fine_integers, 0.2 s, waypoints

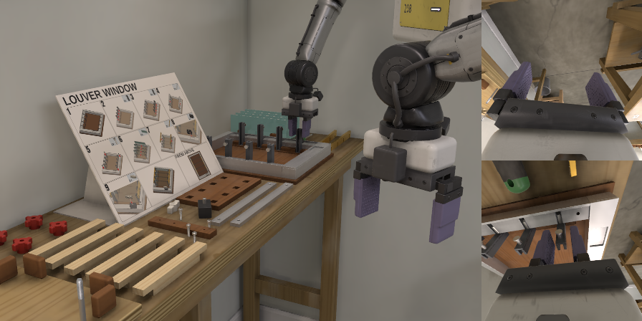R 193 -555 76, 0 0 -100, -83 55 0, 30. L 267 403 198, 0 0 -100, -58 82 0, 94. Base. Camera 527 1003 453, -10 -95 -28, -99 10 0
19262,-55536,7580,-14868,27660,17,2959,26740,40334,19848,9508,-29936,5,9400,0,0,0

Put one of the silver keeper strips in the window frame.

19393,-55240,10497,-14863,27651,7,2959,26748,40302,19838,9507,-29936,10,9400,6,14,-1
